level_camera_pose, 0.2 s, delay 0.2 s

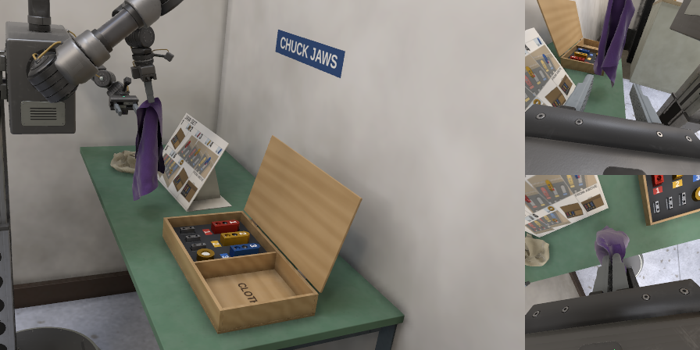R -327 446 1784, 20 98 7, 37 -1 -93, 3. L -463 582 2067, 42 14 -89, -90 1 -43, 58. Base. Camera 880, 4 35 93, 99 -12 0
R418611696520598507537499407003 L384646767542514411410501457058 B500500500

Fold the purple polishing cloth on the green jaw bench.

R418611696519598510561496421004
